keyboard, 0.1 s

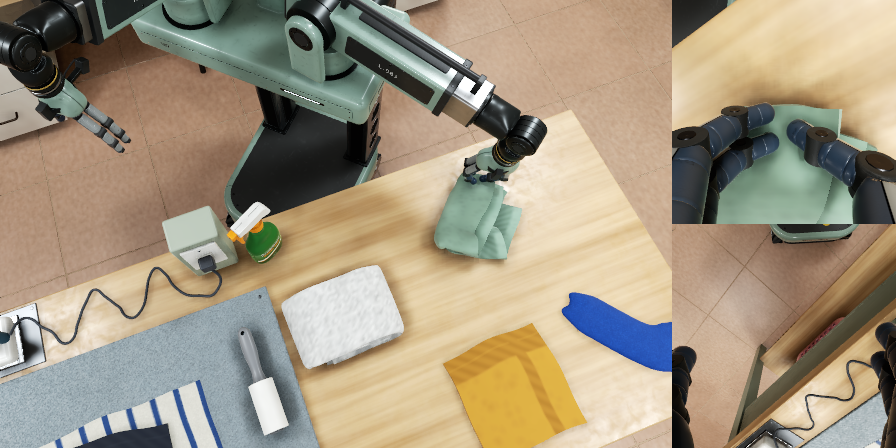R -509 872 517, 0 100 0, 91 0 -41, 126, tips 0 -75 146, 12 74 147, -12 74 147. L 315 1102 510, -11 99 11, 97 13 -20, 6, tips 0 11 143, 12 -15 147, -12 -11 145. Camera 2008, -2 94 34, 100 2 0

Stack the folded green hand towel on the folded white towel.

L> z11 thumb 0 1 1 index 0 2 0 middle 0 1 1
